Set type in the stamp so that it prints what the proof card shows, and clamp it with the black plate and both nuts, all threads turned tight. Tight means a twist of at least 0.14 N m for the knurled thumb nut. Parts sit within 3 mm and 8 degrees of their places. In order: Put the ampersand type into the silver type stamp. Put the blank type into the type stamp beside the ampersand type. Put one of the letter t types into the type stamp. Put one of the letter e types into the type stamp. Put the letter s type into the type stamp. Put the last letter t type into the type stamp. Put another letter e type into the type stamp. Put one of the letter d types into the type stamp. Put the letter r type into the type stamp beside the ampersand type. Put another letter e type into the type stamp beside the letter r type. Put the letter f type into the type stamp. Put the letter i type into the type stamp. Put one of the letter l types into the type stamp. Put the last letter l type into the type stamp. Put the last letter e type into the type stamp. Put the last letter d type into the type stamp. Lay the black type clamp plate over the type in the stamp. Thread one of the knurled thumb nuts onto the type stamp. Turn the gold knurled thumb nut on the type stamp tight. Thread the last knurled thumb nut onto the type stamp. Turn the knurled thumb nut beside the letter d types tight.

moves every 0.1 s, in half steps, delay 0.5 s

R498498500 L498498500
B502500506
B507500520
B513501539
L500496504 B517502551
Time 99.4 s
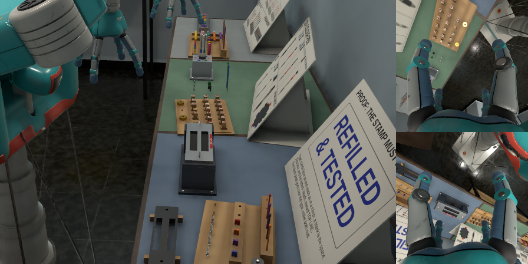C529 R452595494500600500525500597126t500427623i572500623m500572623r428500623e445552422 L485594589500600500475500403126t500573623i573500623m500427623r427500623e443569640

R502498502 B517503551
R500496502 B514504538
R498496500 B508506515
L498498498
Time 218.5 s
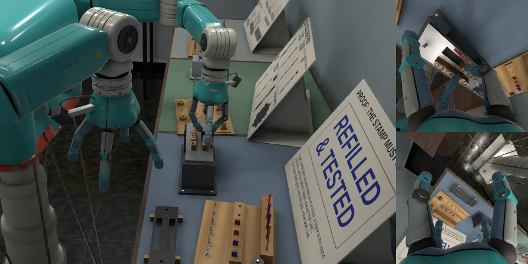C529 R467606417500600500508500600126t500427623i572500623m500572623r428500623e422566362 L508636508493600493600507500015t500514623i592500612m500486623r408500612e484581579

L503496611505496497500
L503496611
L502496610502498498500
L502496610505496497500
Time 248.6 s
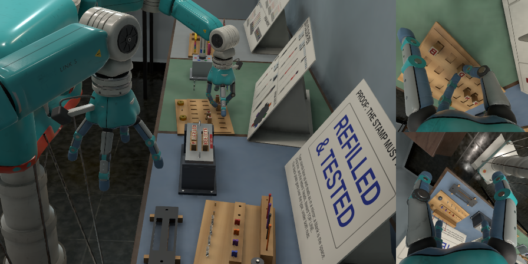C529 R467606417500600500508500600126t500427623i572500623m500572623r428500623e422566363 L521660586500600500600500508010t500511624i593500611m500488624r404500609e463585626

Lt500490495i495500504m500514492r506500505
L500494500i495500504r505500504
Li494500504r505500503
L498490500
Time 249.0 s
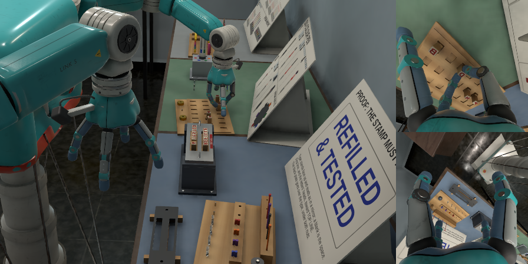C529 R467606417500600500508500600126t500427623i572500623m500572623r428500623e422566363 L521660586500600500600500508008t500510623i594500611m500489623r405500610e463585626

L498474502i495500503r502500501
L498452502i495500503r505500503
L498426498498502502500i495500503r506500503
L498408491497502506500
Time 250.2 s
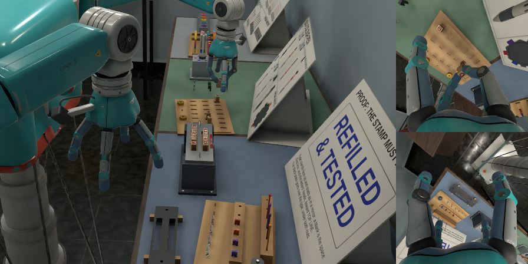C529 R467606417500600500508500600126t500427623i572500623m500572623r428500623e422566363 L518633575493600496600507506007t500510623i579500621m500490623r423500621e466575622

L482498393492502511500
L482500393492504509500
L481504395492504509500
L483508405495502507500
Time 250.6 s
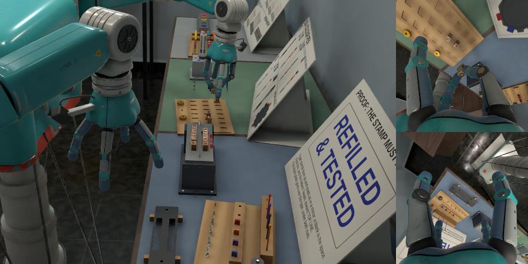C529 R467606417500600500508500600126t500427623i572500623m500572623r428500623e422566363 L515632555486599491599514502007t500510623i579500621m500490623r424500622e472575614

L487518430
L490524455
L494516480
hold
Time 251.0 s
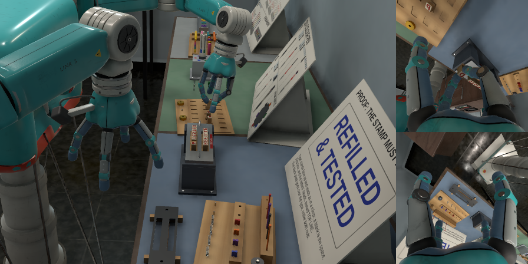C529 R467606417500600500508500600126t500427623i572500623m500572623r428500623e422566363 L511633531478597486598522499007t500510623i579500621m500490623r424500622e479578599

hold
hold
L501504494500496500500
L502510490502492500500
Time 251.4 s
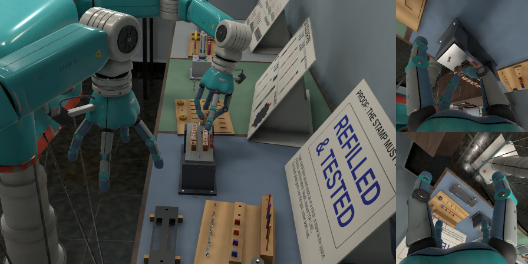C529 R467606417500600500508500600126t500427623i572500623m500572623r428500623e422566363 L509637517476596485597524498007t500510623i579500621m500490623r424500622e483582587

L500512492
L499508496
L502504498498500498500
L506500501499500494500
L502498502500498488500
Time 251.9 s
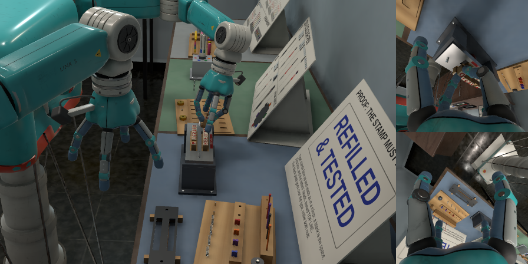C529 R467606417500600500508500600126t500427623i572500623m500572623r428500623e422566363 L509639517476596484597524500007t500510623i579500621m500490623r424500622e483583586

L495500503499498482500
L491502502500498480500
L492502500500498480500
L492500499501500486500
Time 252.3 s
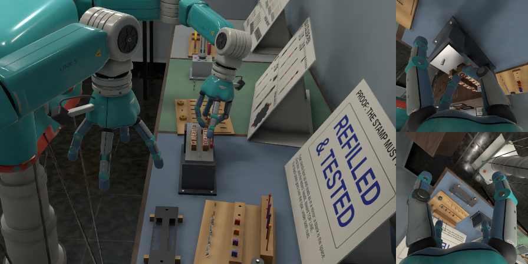C529 R467606417500600500508500600126t500427623i572500623m500572623r428500623e422566363 L509641516476596484597524502007t500510623i579500621m500490623r424500622e483583585

L494500497501500494500
L496498497
hold
hold
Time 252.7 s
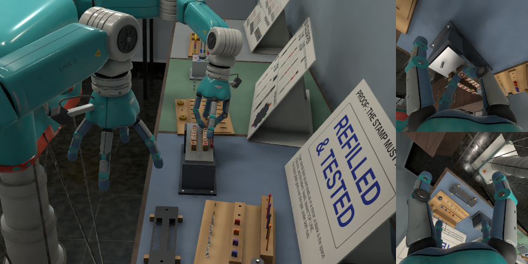C529 R467606417500600500508500600126t500427623i572500623m500572623r428500623e422566363 L509641516488598484599513503007t500510623i579500621m500490623r424500622e483582589

hold
Ri504500498r496500498
Ri512500494r488500494
Ri512500494r488500494
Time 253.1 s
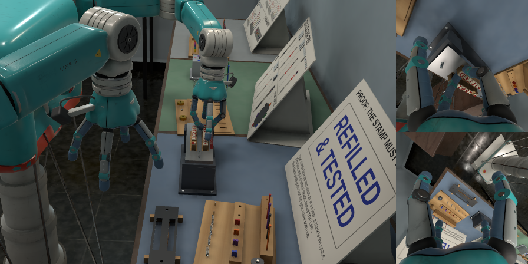C529 R467606417500600500508500600126t500427623i572500623m500572623r428500623e422566363 L508642516494599485600506503007t500510623i579500621m500490623r424500622e482581590

Ri518500489r482500489
Ri515500489r485500489
Ri510500492r490500492
Ri504500496r496500496
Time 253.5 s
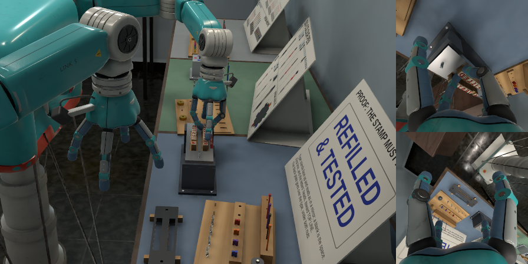C529 R467606417500600500508500600126t500427623i576500622m500572623r424500622e422566363 L508642516494599485600506503007t500510623i579500621m500490623r424500622e482581590

Ri502500498r498500498
R500500502t500504500i504500497m500496500r496500497 Lt500492496i499500500m500510495
R510514512500504500500t500512500m500488500 Lt500497499m500504499
R524530525500512500500t500512500 L500496500t500501500i501500500m500499500
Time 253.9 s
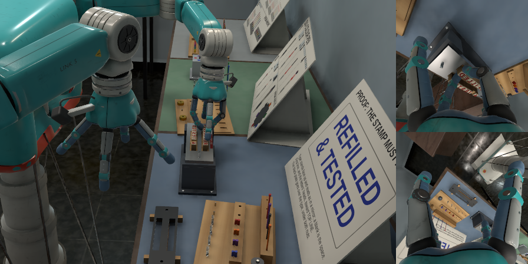C529 R467606417500600500508500600126t500427623i593500612m500572623r407500612e422566363 L508642516494599485600506503007t500510623i579500621m500490623r424500622e482581590

R536546535500538500500t500510499m500490499 L500496500500500502500t500502500i501500500m500498500
R541556542500564500500t500507500m500490500 Lt500503499m500497499
R542558547500576498500t500505500m500489500e560526530 L498494502500500502500
R540558544500580498500t500505500m500488500e553522530 L498492502500500502500t500502500
R537562542500582500500t500506500m500489500e549528530 L498490502i508500495r491500495
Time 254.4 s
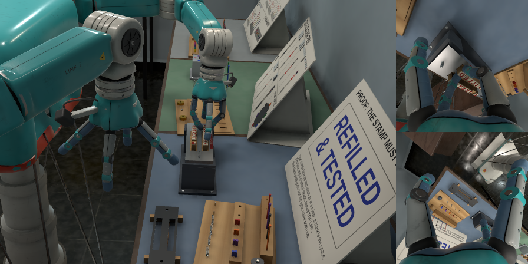C529 R469608419500600500511500599116t500435624i595500610m500565624r405500610e424567363 L508642516494599485600506503008t500510624i578500621m500489624r424500622e482581590

R532568535500582500500t500507500m500489500e544540527 L498486500i512500492r488500493e500498502
R525574527500582498500t500508500m500495500e531544520 L500482500i513500491r488500493e501486496
R518580522500582498500t500508500m500495500e525544519 L498480502i509500493r489500492e498488502
R511582516500574498500t500508500m500497500 L493472517500498498500i507500494r491500493e496488520
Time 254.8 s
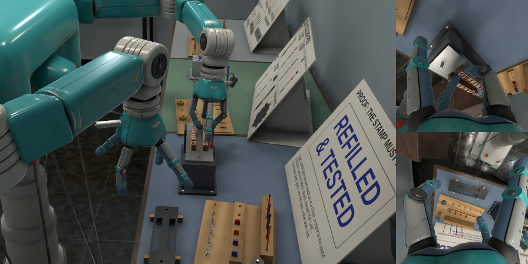C529 R480623429500600500561500579092t500445623i596500609m500551623r404500609e439574370 L508642516493598484600508503014t500514623i579500621m500486623r424500622e482581590

R504582511500560500500t500507500m500497500 L487468538502494498500r492500494e489480537
R501566506500536500500t500506499i499500501m500486497r501500501 L480470563506480501500r496500497
R500548502t500502500i500500499m500499500r500500499 L473480580508466501500i502500499r498500498
R498524500500502498500 L469488590510458502500
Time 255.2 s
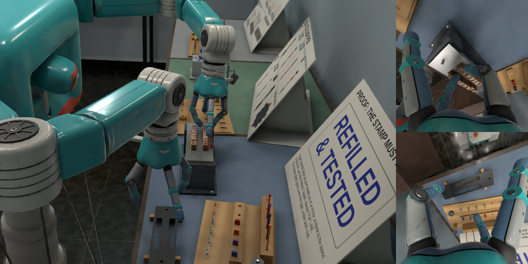C529 R486640436500600500596500529075t500454623i596500609m500542623r404500609e447583375 L508639516493598484600508503015t500514623i591500613m500486623r412500615e482579590

Ri501500499r499500499 L468494594512456502500r499500499
L468496596512454502500
L467498598510454500500
L467508598510454500500
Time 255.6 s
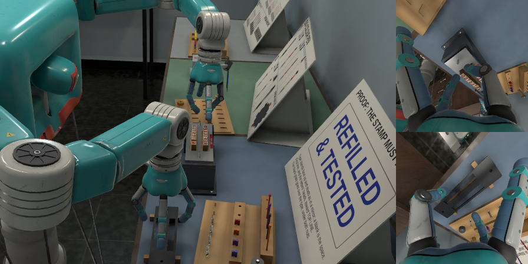C529 R487655437500600500600500500059t500461623i596500609m500533622r405500609e448591377 L505633528495599487598507518015t500514623i596500609m500486623r405500609e478575602

L470520594510454500500
L475538579509460498500
L480552561507468497500
L487552536504482499500
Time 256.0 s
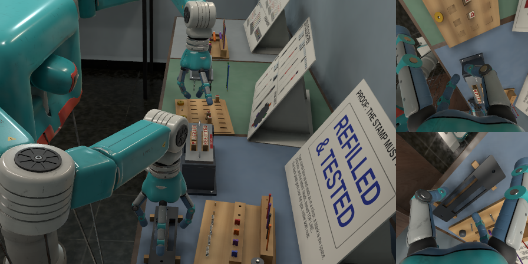C529 R487656437500600500600500500065t500461623i597500608m500538623r403500608e448592377 L498633549498600493586505551015t500514623i596500609m500486623r404500608e468571618

L493542515502494500500e500514502
L497524504e502508500
Le503498496
hold
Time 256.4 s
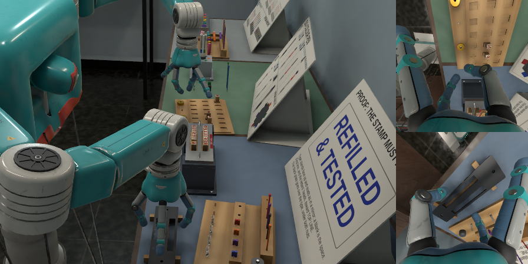C529 R487656437500600500600500500065t500461623i597500608m500539623r403500608e448592377 L493640566500600499569501573015t500514623i596500609m500486623r404500608e460571628

hold
R500510502
R500524502
R500526502
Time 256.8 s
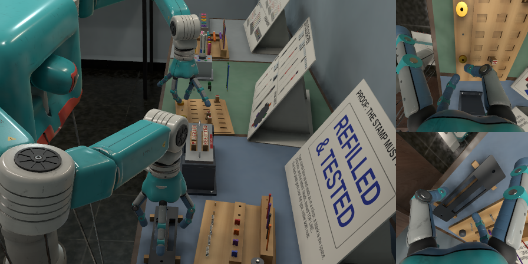C529 R487656437500600500600500500065t500461623i597500608m500539623r403500608e448592377 L492648569500600500565500576015t500514623i596500609m500486623r404500608e458574630

R500522502
R498516500 L498496500
R498510500
hold
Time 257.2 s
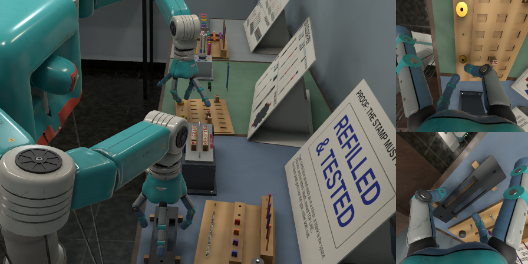C529 R487659437500600500600500500065t500461623i597500608m500539623r403500608e448594377 L492648569500600500565500576015t500514623i596500609m500486623r404500608e458573630

hold
hold
Rt500505500m500495500
R500496500
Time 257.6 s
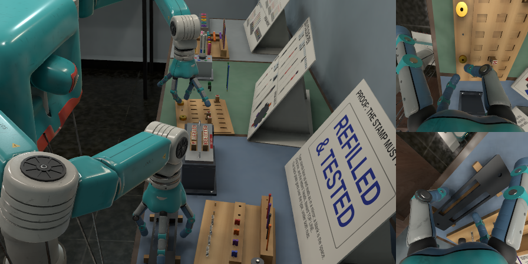C529 R487663438500600500600500500065t500461623i597500608m500539623r403500608e448596378 L492648569500600500565500576015t500514623i596500609m500486623r404500608e458573630

Rt500505500m500495500
Rt500505500m500494500
Rt500505500m500494500
Rt500505500m500494500
Rm500497500
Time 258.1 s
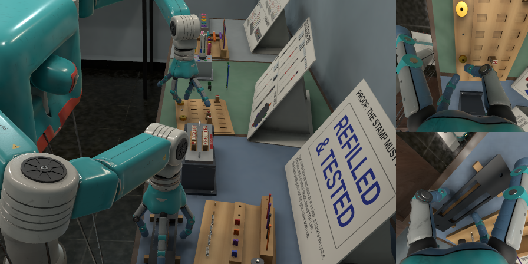C529 R487663438500600500600500500061t500463623i597500608m500537623r403500608e448596378 L492648569500600500565500576015t500514623i596500609m500486623r404500608e458573630

Rt500506498i498500501m500492497r502500501
Rt500511496i495500504m500484494r505500504
Rt500515494i495500504m500478491r505500504
Ri495500504m500479492r505500504
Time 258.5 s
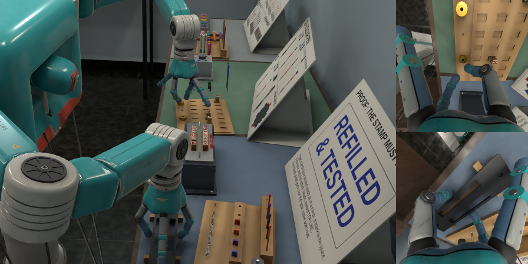C529 R487663438500600500600500500049t500469624i597500608m500531624r403500608e448596378 L492648569500600500565500576015t500514623i596500609m500486623r404500608e458573630

Ri495500504m500479492r505500504
Ri495500504r505500504
Ri494500504r506500504
hold
Ri494500504r506500504
hold
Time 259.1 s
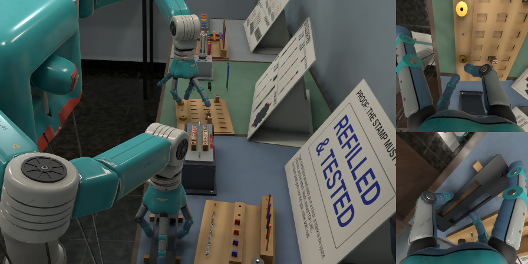C529 R487663438500600500600500500046t500471623i591500613m500530623r409500613e448596378 L492648569500600500565500576015t500514623i596500609m500486623r404500608e458573630

hold
Ri506500495r494500495
Ri507500494r493500494
Ri507500494r493500494
Ri507500494r493500494
hold
Rr497500498
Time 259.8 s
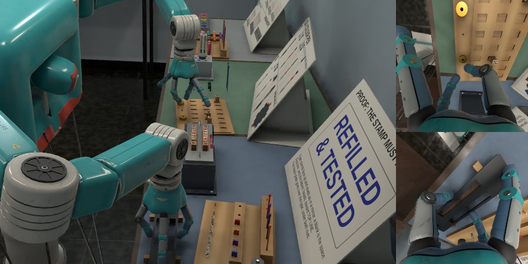C529 R487663438500600500600500500046t500471623i586500616m500530623r413500616e448596378 L492648569500600500565500576015t500514623i596500609m500486623r404500608e458573630

hold
hold
hold
R498492500
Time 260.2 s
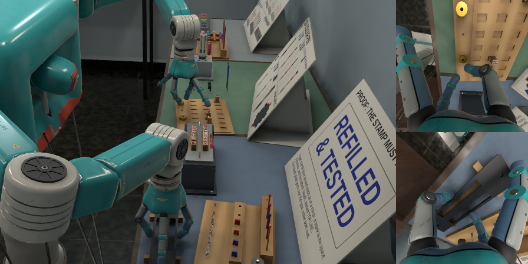C529 R487663438500600500600500500046t500471623i593500610m500530623r406500610e448596378 L492648569500600500565500576015t500514623i596500609m500486623r404500608e458573630

R500484502
R500466502
R498446502
R498424502
R499408504
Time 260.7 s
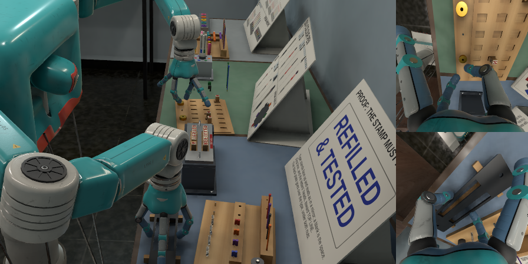C529 R487663438500600500600500500046t500471623i596500608m500530623r403500608e448596378 L492648569500600500565500576015t500514623i596500609m500486623r404500608e458573630

R505406519
R509414538
R515434560e544468549
R520454575 Le500506502
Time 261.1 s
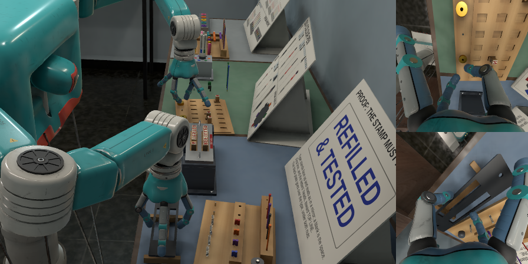C529 R487655438500600500600500500046t500471623i596500608m500530623r403500608e448593377 L492648569500600500565500576015t500514623i596500609m500486623r404500608e458573630

R522474586
R524488590
R524490590
R518494589
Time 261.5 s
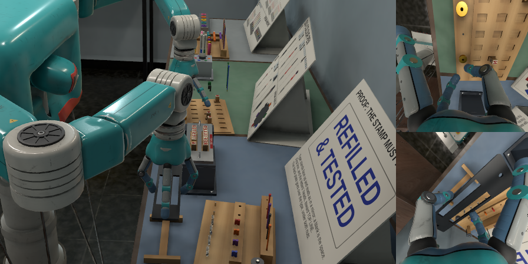C529 R489635446500600500600500500046t500471623i596500608m500530623r403500608e454583382 L492648569500600500565500576015t500514623i596500609m500486623r404500608e458573630

R519494595e536492588
R521496596
R519498593
R519502591
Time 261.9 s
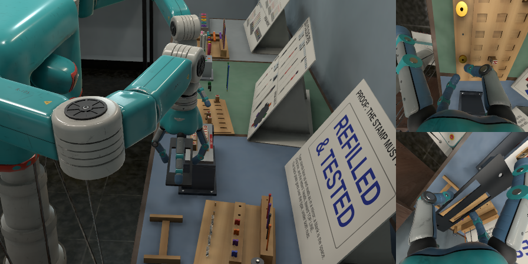C529 R494632463500600500600500500046t500471623i596500608m500530623r403500608e463582395 L492648569500600500565500576015t500514623i596500609m500486623r404500608e458574630

R520506589
R519514585
R514522564
R507526538
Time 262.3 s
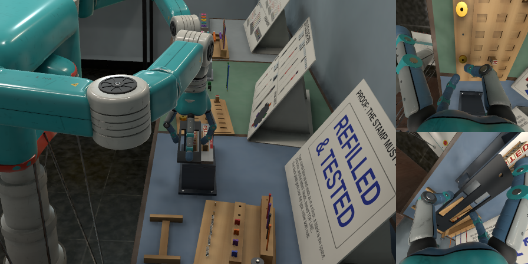C529 R499632483500600500600500500046t500471623i596500608m500530623r403500608e470581414 L492648569500600500565500576015t500514623i596500609m500486623r404500608e458574630

R501516516
hold
hold
hold
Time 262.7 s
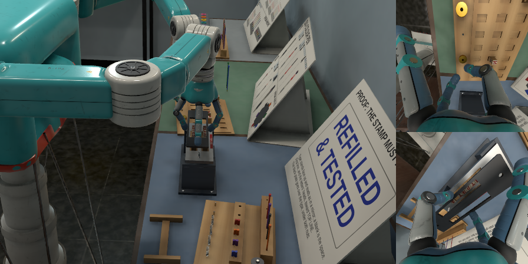C529 R503636503500600500600500500046t500471623i596500608m500530623r403500608e473584437 L492648569500600500565500576015t500514623i596500609m500486623r404500608e458574630

hold
hold
hold
R498496498
hold
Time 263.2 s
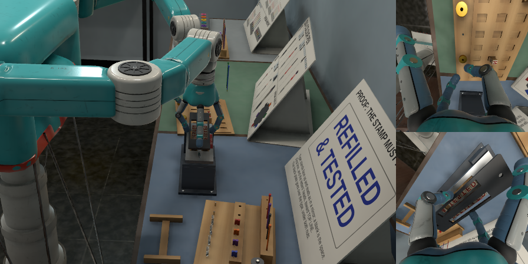C529 R504638505500600500600500500046t500471623i596500608m500530623r403500608e473585440 L492648569500600500565500576015t500514623i596500609m500486623r404500608e458574630

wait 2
R500496502500500502500
R502498500
R502500500500500502500
R500504498500500502500
R498506500
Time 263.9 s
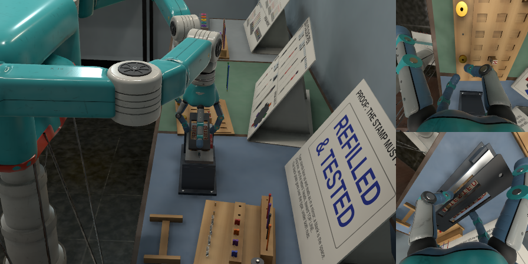C529 R504638505500600500600500500046t500471623i596500608m500530623r403500608e473585439 L492648569500600500565500576015t500514623i596500609m500486623r404500608e458574630

R498508500
R498506500
R498506500
R500506500
